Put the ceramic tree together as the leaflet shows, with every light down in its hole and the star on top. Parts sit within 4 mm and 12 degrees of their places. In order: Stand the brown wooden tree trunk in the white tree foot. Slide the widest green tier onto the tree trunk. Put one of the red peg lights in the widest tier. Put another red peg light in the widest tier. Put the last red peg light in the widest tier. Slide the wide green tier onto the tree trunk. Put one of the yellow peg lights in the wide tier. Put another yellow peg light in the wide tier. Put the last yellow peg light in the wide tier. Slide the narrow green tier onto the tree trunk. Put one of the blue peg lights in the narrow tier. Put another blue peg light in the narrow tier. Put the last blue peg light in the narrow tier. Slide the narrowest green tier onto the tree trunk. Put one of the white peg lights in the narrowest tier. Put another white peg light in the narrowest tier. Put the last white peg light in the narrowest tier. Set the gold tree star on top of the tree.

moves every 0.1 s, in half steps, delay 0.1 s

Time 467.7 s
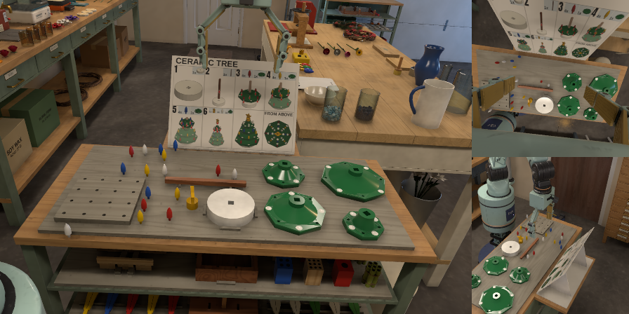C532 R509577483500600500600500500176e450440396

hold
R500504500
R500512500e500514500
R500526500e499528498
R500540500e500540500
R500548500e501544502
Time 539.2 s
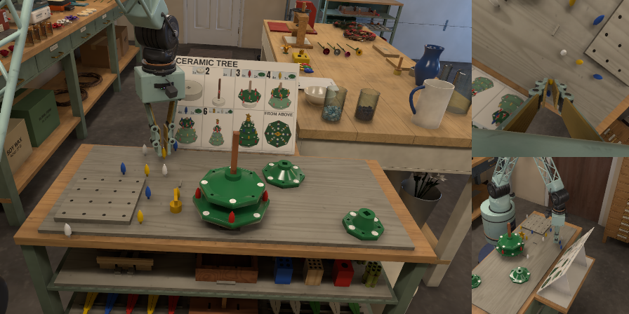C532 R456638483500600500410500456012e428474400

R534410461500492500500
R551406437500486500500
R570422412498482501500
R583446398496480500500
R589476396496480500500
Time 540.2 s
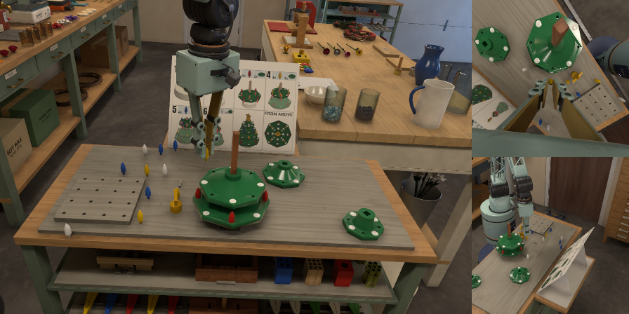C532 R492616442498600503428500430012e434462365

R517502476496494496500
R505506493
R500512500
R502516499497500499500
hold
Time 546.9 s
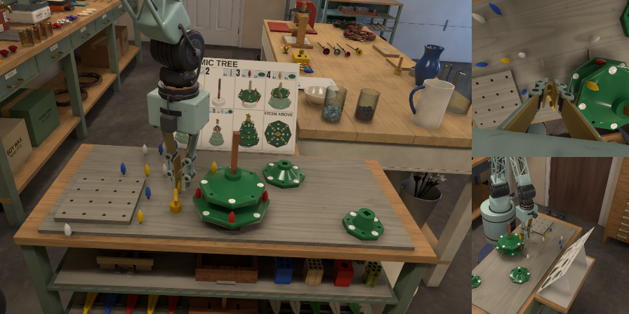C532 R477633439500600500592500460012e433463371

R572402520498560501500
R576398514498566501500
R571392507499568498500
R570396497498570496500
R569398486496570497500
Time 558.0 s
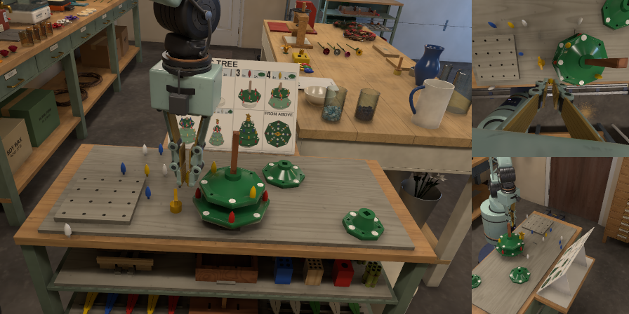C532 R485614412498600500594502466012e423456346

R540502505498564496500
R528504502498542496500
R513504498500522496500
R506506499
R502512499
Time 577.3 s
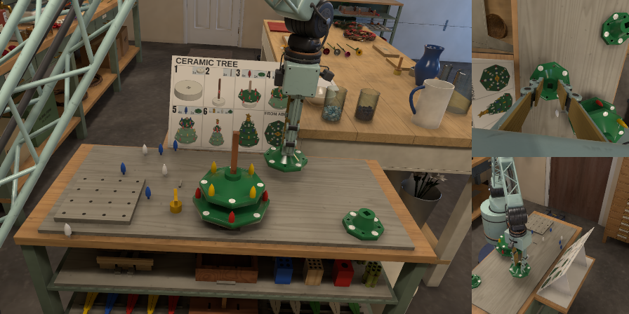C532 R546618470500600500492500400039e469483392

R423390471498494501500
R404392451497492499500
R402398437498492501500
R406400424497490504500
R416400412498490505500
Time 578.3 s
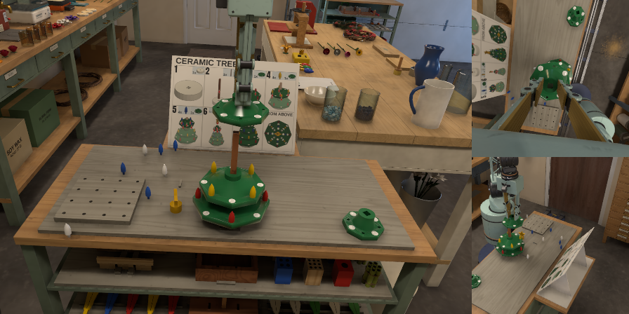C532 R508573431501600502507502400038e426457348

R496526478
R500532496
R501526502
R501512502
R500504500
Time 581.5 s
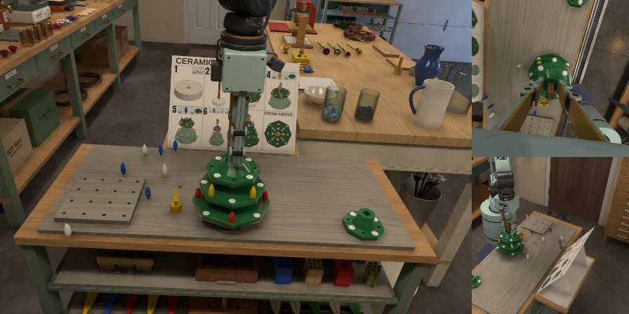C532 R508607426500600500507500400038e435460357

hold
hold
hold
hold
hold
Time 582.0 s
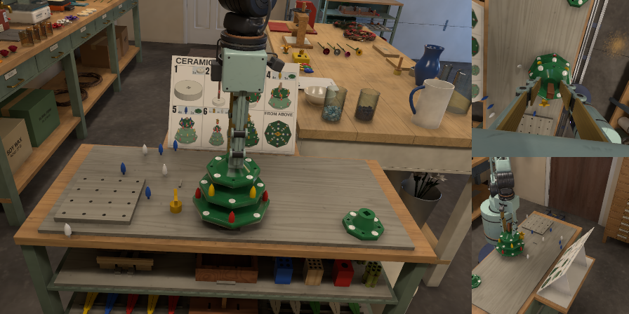C532 R508607426500600500507500400054e435460357

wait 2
R500490500
R500478500
R495468503500502500500
R484468508500506500500
R453476521500516500500
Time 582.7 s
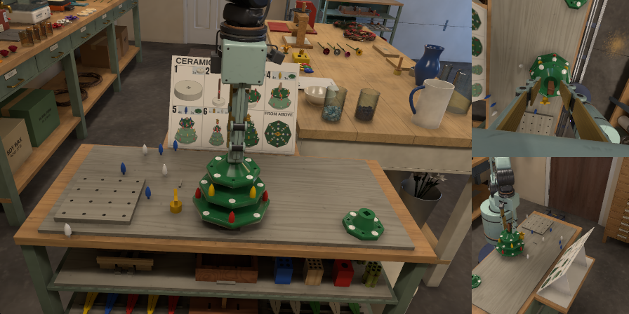C532 R506601427500600500505500400054e432459355

R422488536500528500500
R401500549498538501500
R395504554499542503474
R391502559501544502500
R390500557504544503500
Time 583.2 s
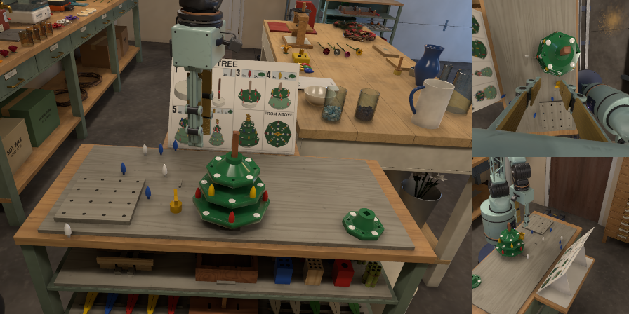C532 R481600439502600498471499404046e422457355

R389514555504544504500
R388534553503544505500
R383562556503544505500
R380582555503544505500
R385590552505544506500
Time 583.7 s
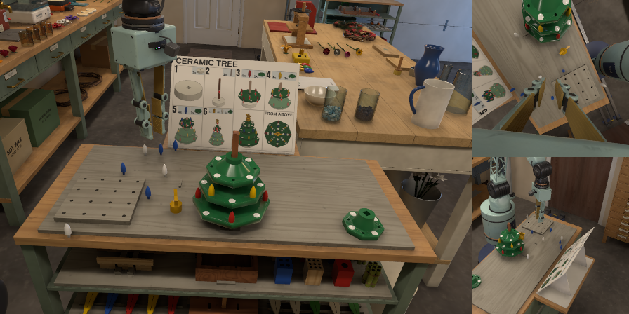C532 R449612453503600498434500425028e416459364

R395590550505540506500
R418584538505532506500
R444576528505522506500
R470550512505512506500
R489526505
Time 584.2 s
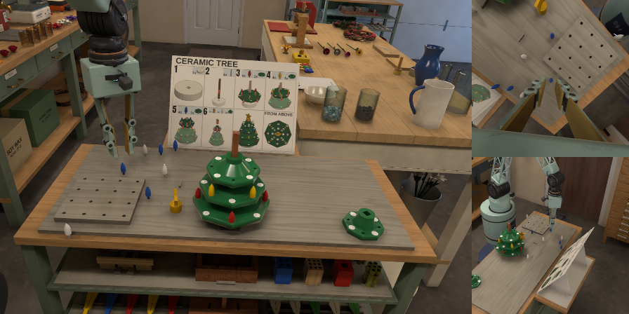C532 R430632462502600499417501445028e414464381

R499508498
hold
R500500500
hold
R501504502
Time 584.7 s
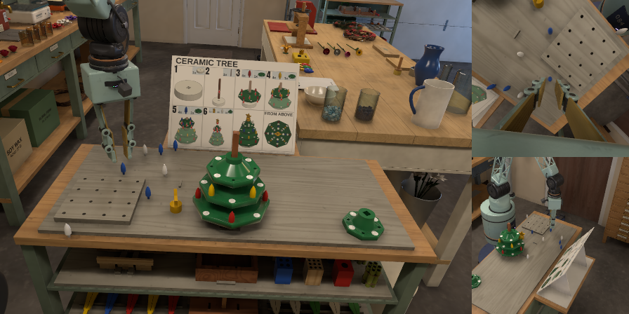C532 R430633462500600500417500445028e414464381

R499520503
R500538504
R502542504
R504532503500500500481
R502518499
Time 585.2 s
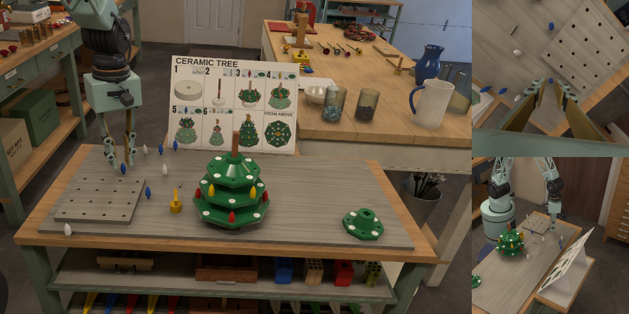C532 R430641463500600500417500445028e416467388

hold
R499502498
hold
hold
hold
hold
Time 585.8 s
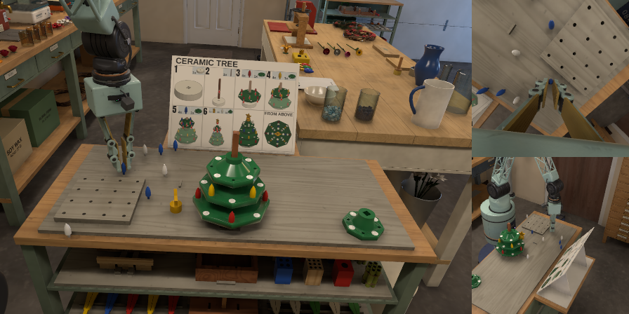C532 R430642463500600500417500445012e416467389

hold
R500494500
R502482499
R506456495500498500500
R514430488500492500500
R542410472500480500500
R573402459498468501500
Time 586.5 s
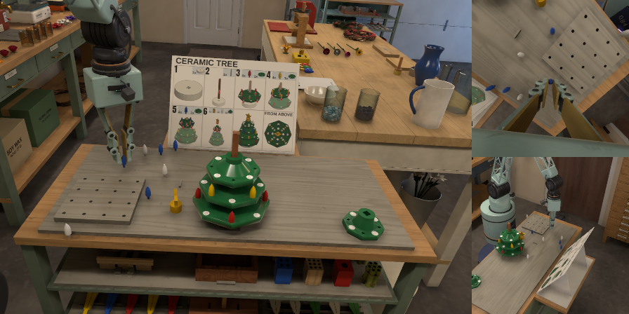C532 R433630461500600501419501441012e415462376

R595398444498460501500
R603402438496454497500
R608424433496450496500
R609450432493450495500
R610474430495452494500
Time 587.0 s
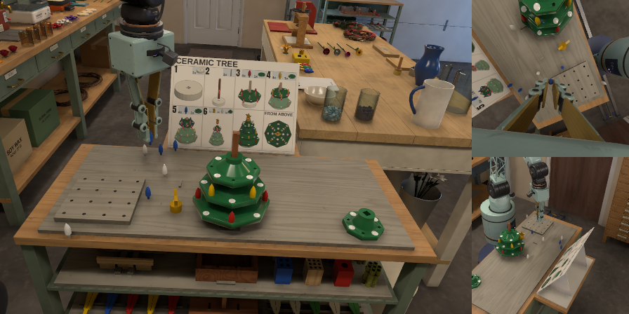C532 R459606446497600503451501413012e418457354

R608488431495452494500
R607496436495452494500
R602500445495454494500
R582502455495464494500
R556504468496476493500
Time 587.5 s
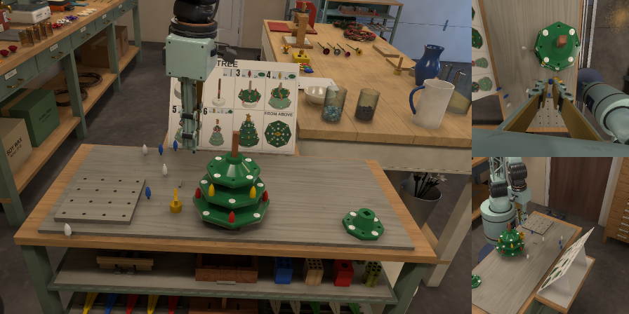C532 R487603430497600502492502400012e425457351

R529506481496486493500
R509508491
R501514497
R499518498
R500512500
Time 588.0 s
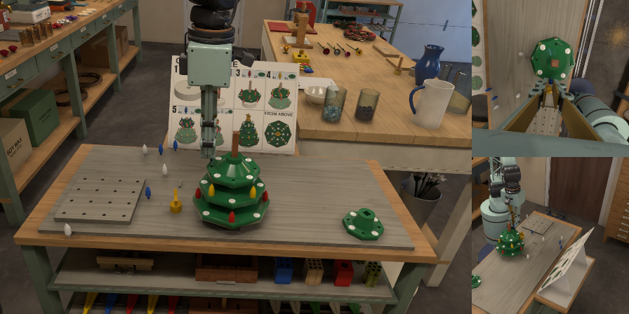C532 R492606426500600500501500400012e426457352

hold
hold
R500502500
R502504499
R503508501
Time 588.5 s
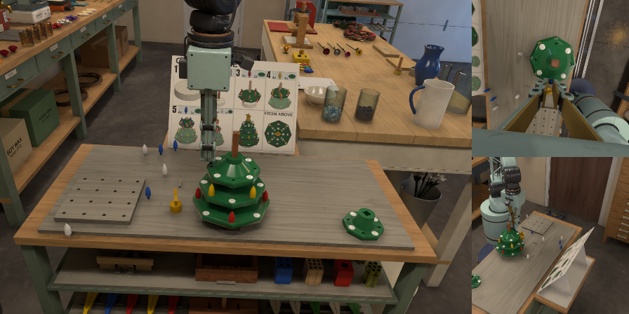C532 R492607426500600500501500400012e426458352

R503510501
R502512499
R502510499
R500510500
R500510500
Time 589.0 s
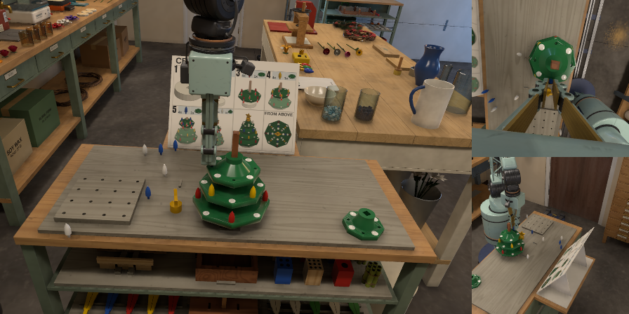C532 R493609426500600500501500400012e428458354

R500508500
R501504502
hold
R500500500
hold
R500500500500500500514
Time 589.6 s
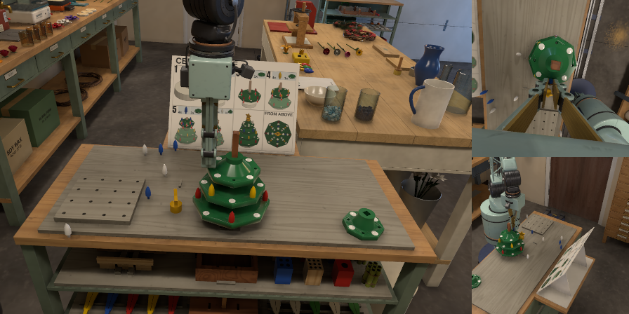C532 R493611426500600500501500400012e428458354

R500500500500500500513
hold
hold
hold
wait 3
R500490500
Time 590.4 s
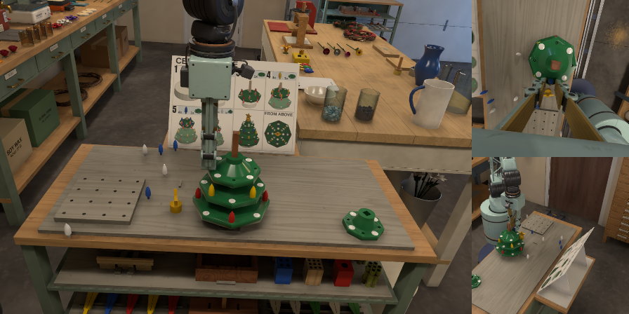C532 R493611426500600500501500400026e428458354

R498478501500496500500
R493458504500482500500
R483448506500464500500
R474458506498442501500
R470478506498424501500
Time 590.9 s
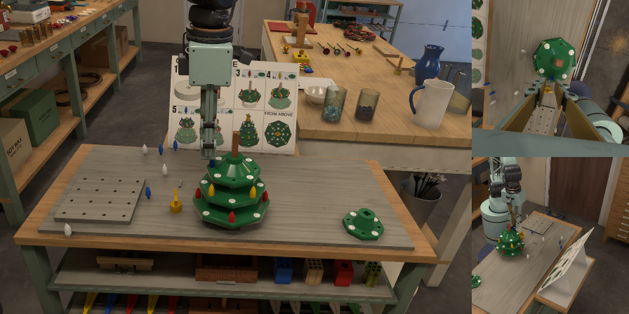C532 R490601427501600500520500402026e423457349

R466492508499416503500
R462498505499414503505
R464500509501412502500
R463500512501412502500
R462500512501412502500
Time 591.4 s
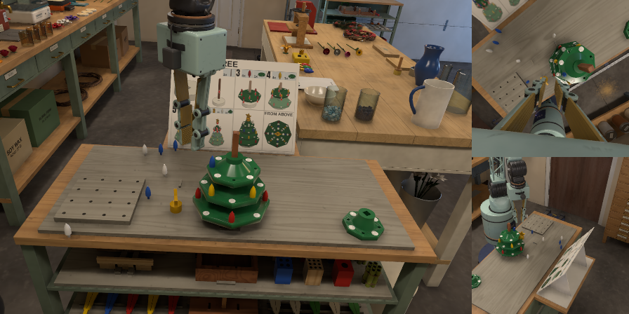C532 R481600429501600500585499447031e419456347

R462502512501414502497
R463500512501414502500
R466502512499412503500
R465514511499412503500
R462528508501414502500
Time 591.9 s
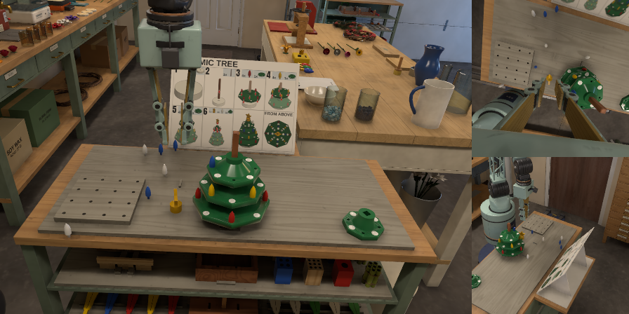C532 R471600432501600499596499528028e416456347

R461552506501414502500
R461574506501412502500
R462588510501414502500
R462590508501420502500
R470586508503436501500
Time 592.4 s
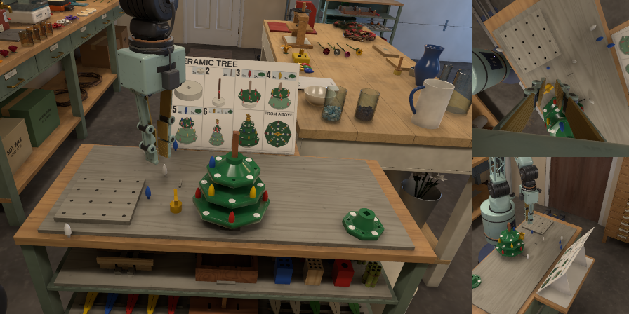C532 R460618434501600499545501589028e419458357

R480574505504454503500
R489548501504476503500
R498526501503492501500
hold
hold
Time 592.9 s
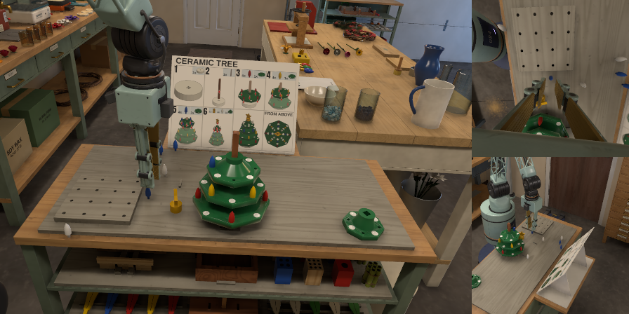C532 R456633435500600499517500599028e422460365

hold
hold
R497522499
R497540499
R498544501
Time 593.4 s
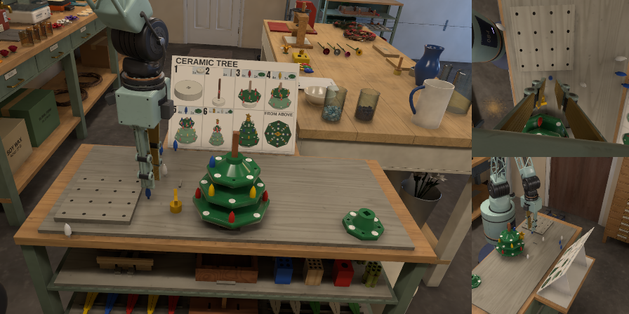C532 R456636435500600500517500599028e424461368

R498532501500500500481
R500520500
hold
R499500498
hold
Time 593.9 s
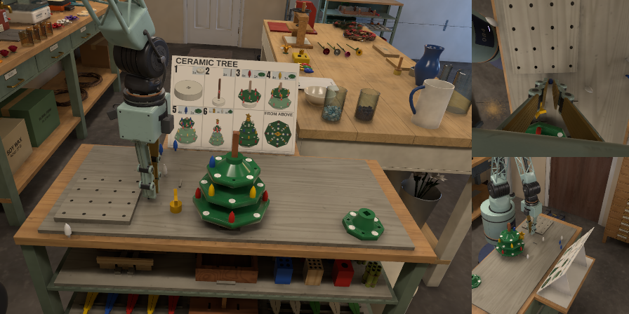C532 R456642435500600500517500599013e426462372

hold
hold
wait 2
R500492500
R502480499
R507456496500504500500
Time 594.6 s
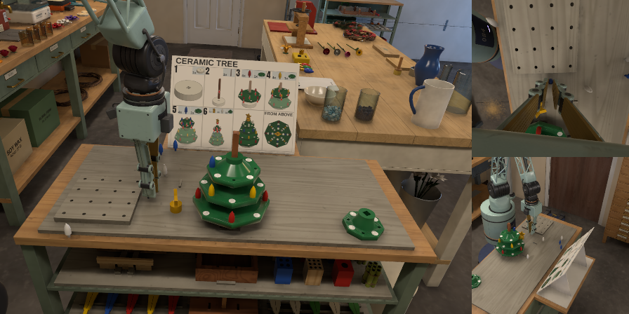C532 R456640435500600500517500599013e425461370

R518432491500514500500
R543410479500534500500
R568402466498556501500
R592400456496572502500
R608402453496580500500
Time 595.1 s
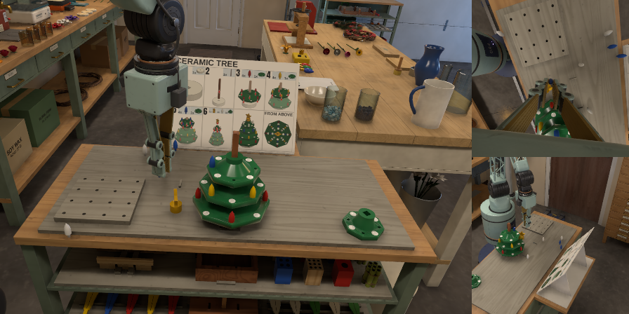C532 R470616428499600502553499585013e420457351

R614416450495584498500
R613434448494586496500
R612460447491586495500
R607482445494582496500
R586498457494564496500
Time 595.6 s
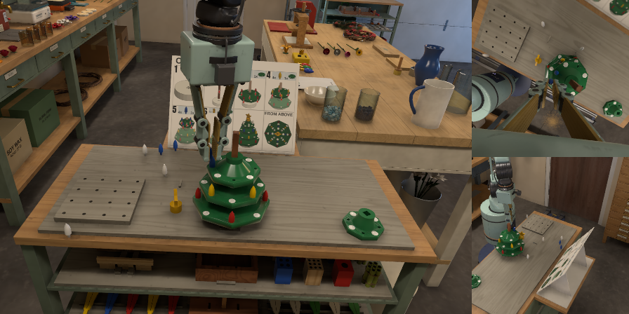C532 R500601415498600502598502522013e425457346

R560502468495544494500
R530516485495524494500
R509530496
R501534502
R498526501
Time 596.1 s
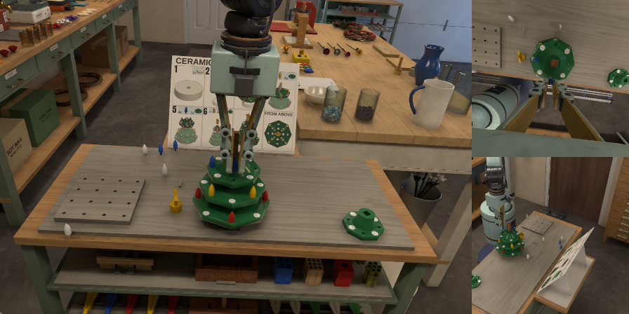C532 R508605411500600499600500501013e431458348

R500512500
R500504500
hold
hold
R500502500
R501506502
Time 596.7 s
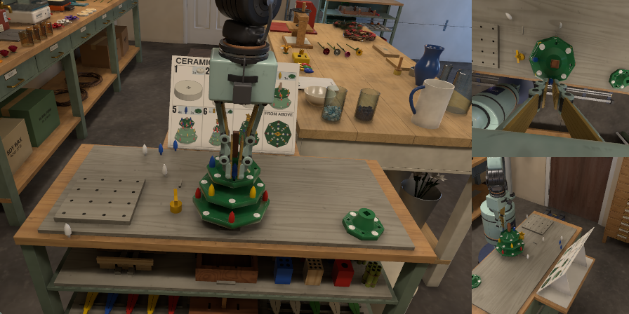C532 R508607411500600500600500501013e431458349

R499508503
R499508503
R498508501
R498508501
R498510501
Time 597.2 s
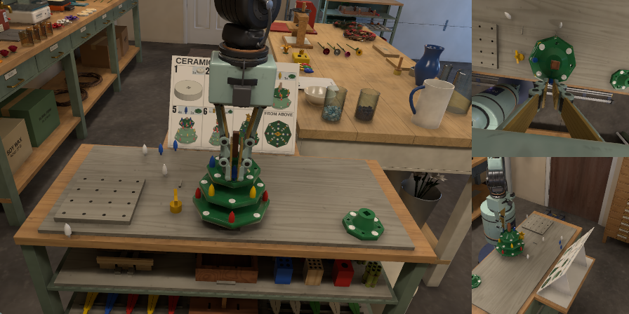C532 R508609412500600500600500501013e432458350

R500510500
R500510500
hold
hold
hold
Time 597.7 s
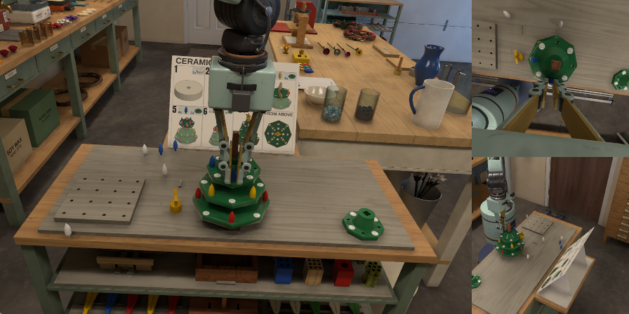C532 R507611412500600500600500501013e433458350

hold
R500502500500500500515
R500502500500500500513
hold
hold
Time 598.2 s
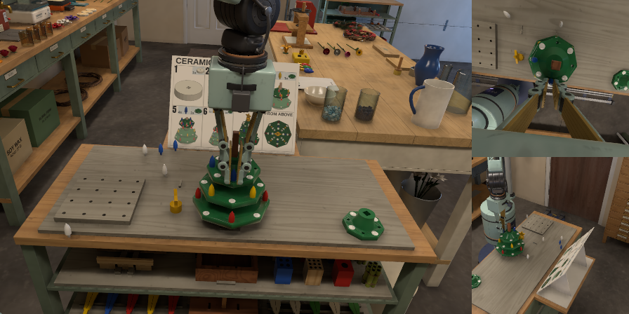C532 R507611412500600500600500501025e433458350

hold
hold
R501488502
R500474500
R500448500
R496428502
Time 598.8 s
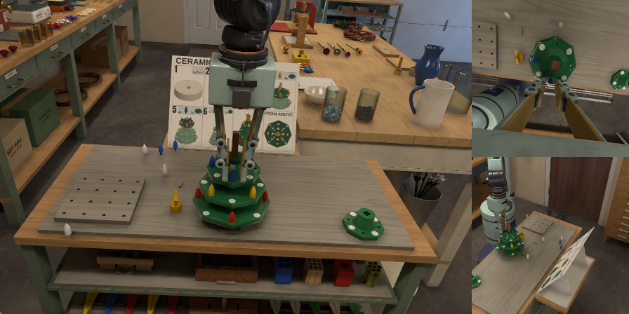C532 R507607412500600500600500501026e430458348

R481428516500504500500
R461448533498506501500
R437472558498508501500
R420490578501510502505
R412502593501510502500
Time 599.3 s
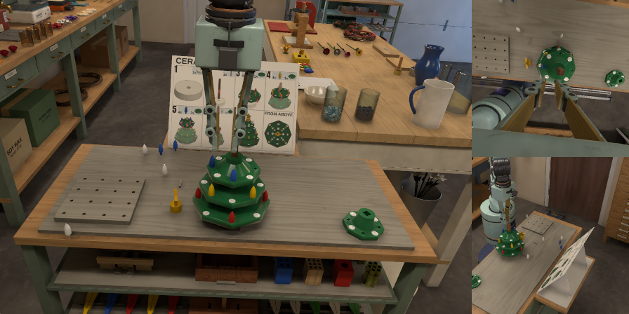C532 R497593421501600499600499496026e422456346

R412508597502510504500
R416508604503510505500
R421506606503510505497
R426524608504510504500
R431550608504512504500
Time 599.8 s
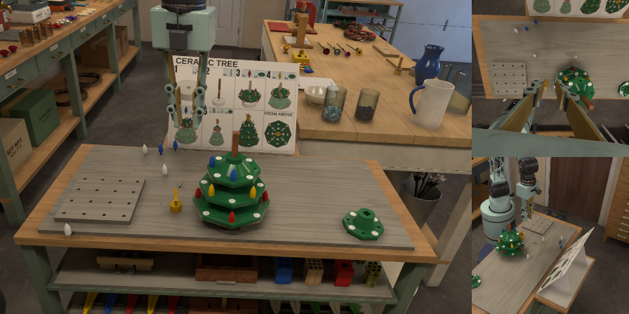C532 R475595447502600498599497486031e421458359

R438574613504512504500
R441590621504510504500
R446596625507510505500
R451596627506510504500
R465592605506508504500
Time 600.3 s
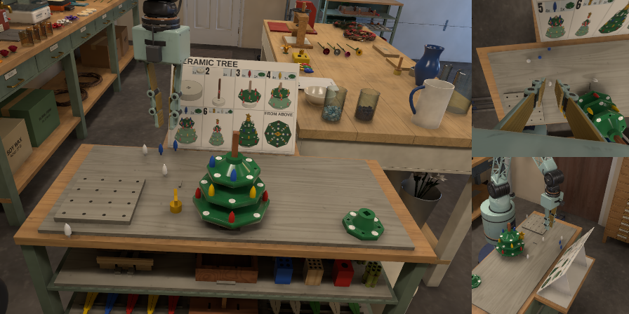C532 R458616479501600497597498475028e425469391

R476586579508506503500
R488560539508504503500
R494534514
R498512501
hold
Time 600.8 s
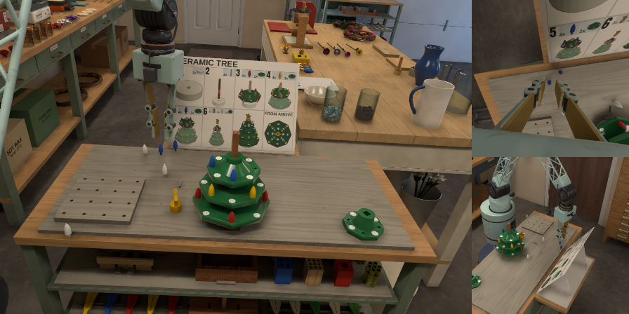C532 R454632492500600498596499471028e427476404

R500502500
hold
R500504500
R499520498
R499538498
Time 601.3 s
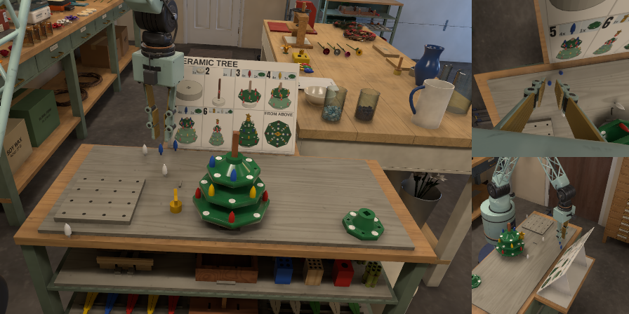C532 R453633492500600500596500472028e427476404

R497544499
R499536498500500500481
R500520500
R501508502
hold
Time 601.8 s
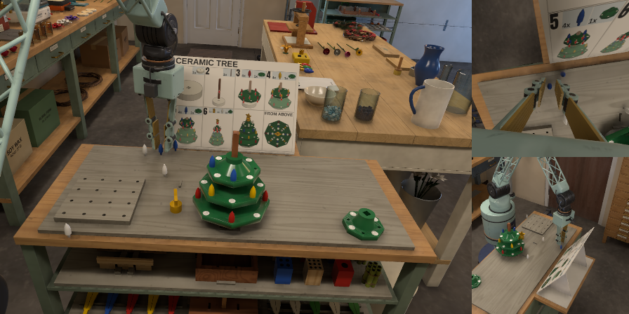C532 R453642492500600499596500472020e428478408

hold
hold
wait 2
R500492500
R500480500
R504452496
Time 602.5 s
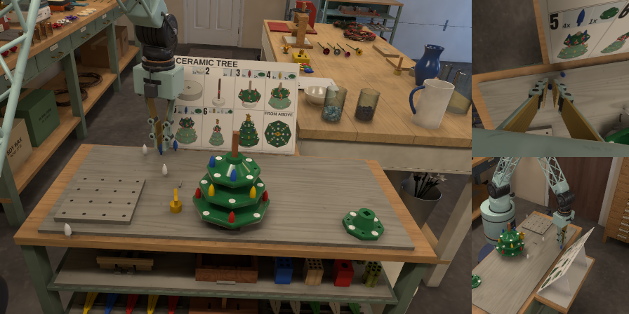C532 R453640492500600500596500472013e428478407

R513426487500498500500
R539404463500494500500
R564398439500490500500
R583396423498488501500
R589402418496488500500
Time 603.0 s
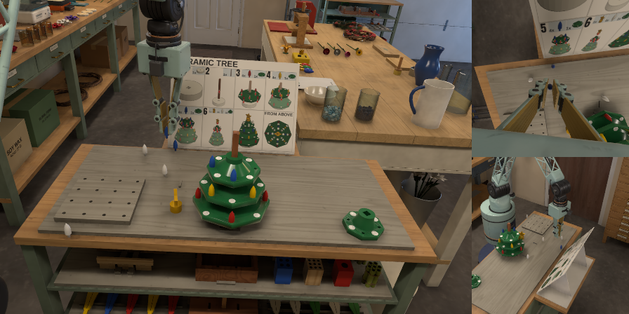C532 R463618483500600502597501477013e428467386

R594424411495488498500
R596448405495486498500
R598472405495486498500
R596488405494486496500
R593500409496486496500
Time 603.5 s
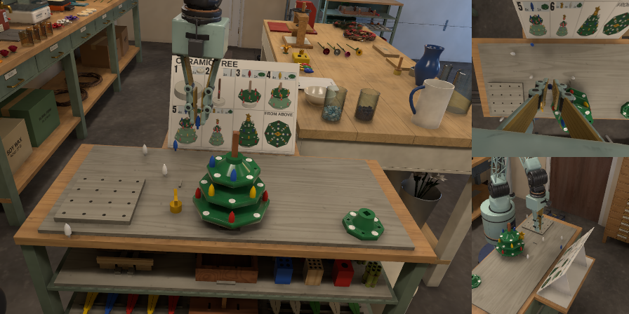C532 R489602459498600502599502490013e433462369

R588504416496488496500
R571506431496490496500
R549506451496492496500
R527508473
R509510491
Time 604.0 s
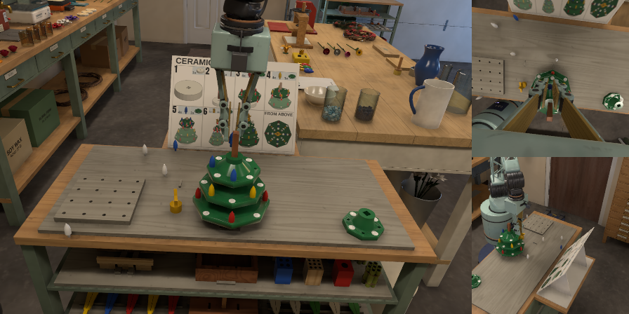C532 R507603442499600501600501499013e438462364

R502516499
R500518500
R500514500
hold
hold
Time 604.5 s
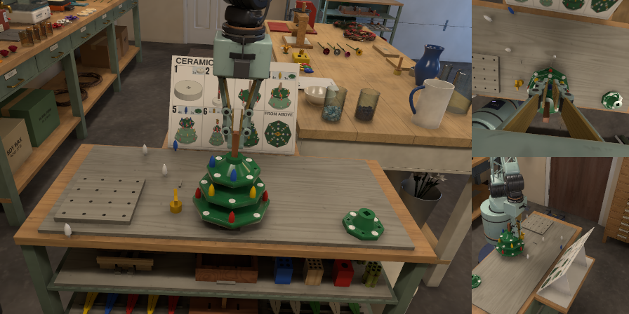C532 R508606441500600500600500499013e439463365

hold
R500502500
R500506500
R497508499
R497510499
